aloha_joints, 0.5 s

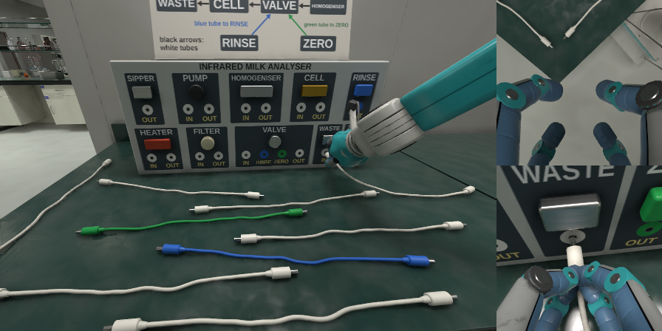R joints 86 47 -117 91 -163 48 77, 640 -269 59, 81 -8 -57, -48 -65 -59, 0, tips 0 -4 122, 3 0 121, 0 8 123, -10 0 122. L joints 95 87 -60 125 -60 101 -26, 330 299 340, 0 0 -100, 0 -100 0, 40, tips 0 27 123, 27 0 123, 0 -27 123, -27 0 123. Torso joints 426. Base. Head -5 26. Camera 169 -7 270, 90 -7 -44, -8 -100 0
[1.653, 1.511, -1.047, 2.177, -1.055, 1.756, -0.459, 0.32, 0.000, 0.027, 0.123, 0.027, 0.000, 0.123, 0.000, -0.027, 0.123, -0.027, 0.000, 0.123, 1.507, 0.818, -2.038, 1.583, -2.852, 0.844, 1.350, 0.00, 0.000, -0.004, 0.122, 0.003, 0.000, 0.121, 0.000, 0.008, 0.123, -0.010, 0.000, 0.122, 0.426, 0.000, 0.000, 0.000, -0.079, 0.451]

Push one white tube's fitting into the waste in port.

[1.653, 1.511, -1.047, 2.177, -1.055, 1.756, -0.458, 0.32, 0.000, 0.027, 0.123, 0.027, 0.000, 0.123, 0.000, -0.027, 0.123, -0.027, 0.000, 0.123, 1.508, 0.816, -2.036, 1.571, -2.845, 0.836, 1.343, 0.00, 0.000, 0.017, 0.106, -0.024, 0.000, 0.098, 0.000, -0.021, 0.099, 0.019, 0.000, 0.099, 0.426, 0.000, 0.000, 0.000, -0.081, 0.450]
